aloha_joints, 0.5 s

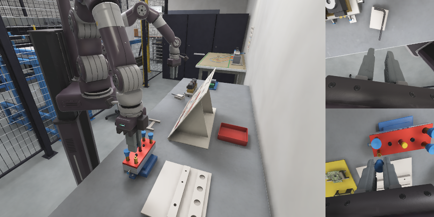R joints 61 6 37 107 1 30 -31, 217 -466 999, 1 0 -100, 50 86 1, 18. L joints 6 27 22 88 0 43 123, 486 233 1011, 0 0 -100, -78 -63 0, 24. Torso joints 765. Base. Camera 247 -892 1353, 13 88 -47, 99 -14 0
[0.103, 0.476, 0.376, 1.531, -0.002, 0.756, 2.148, 0.25, 1.062, 0.112, 0.638, 1.862, 0.014, 0.529, -0.544, 0.19, 0.765, 0.000, 0.000, 0.000]

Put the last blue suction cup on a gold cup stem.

[0.103, 0.474, 0.376, 1.533, -0.002, 0.755, 2.149, 0.25, 1.063, 0.130, 0.655, 1.859, 0.011, 0.496, -0.544, 0.00, 0.765, 0.000, 0.000, 0.000]
